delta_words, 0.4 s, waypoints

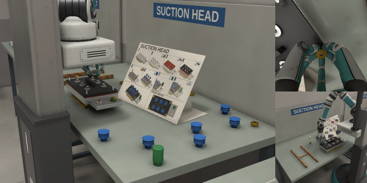R -233 429 1603, 0 100 0, 85 0 53, 23, tips 0 -19 146, 18 -8 146, 13 15 146, -10 17 146, -18 -5 146. Base. Camera 526, 0 31 95, 100 0 0

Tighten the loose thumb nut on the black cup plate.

R right 1 up 2 away 1 cw 10 close 15t500521487i471516478m478475478r514472479l529510479 B501499500
